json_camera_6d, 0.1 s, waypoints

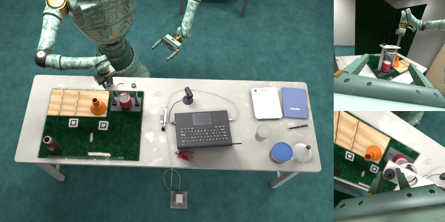R -330 -151 1772, -1 42 91, 78 -56 27, 36. L -34 -342 1865, -67 66 -33, -74 -61 28, 110. Base. Camera 1801, 0 -42 -91
{"right": {"position": [-0.330, -0.151, 1.772], "rotation": [-0.624, -0.711, 0.325, 0.782, -0.562, 0.272], "gripper": 0.036}, "left": {"position": [-0.034, -0.342, 1.865], "rotation": [0.018, -0.434, -0.901, -0.740, -0.611, 0.280], "gripper": 0.110}, "base": [0.000, 0.000, 0.000]}

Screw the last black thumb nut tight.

{"right": {"position": [-0.330, -0.151, 1.772], "rotation": [-0.922, -0.356, 0.155, 0.388, -0.832, 0.396], "gripper": 0.036}, "left": {"position": [-0.035, -0.342, 1.865], "rotation": [0.021, -0.429, -0.903, -0.740, -0.613, 0.275], "gripper": 0.110}, "base": [0.000, 0.000, 0.000]}
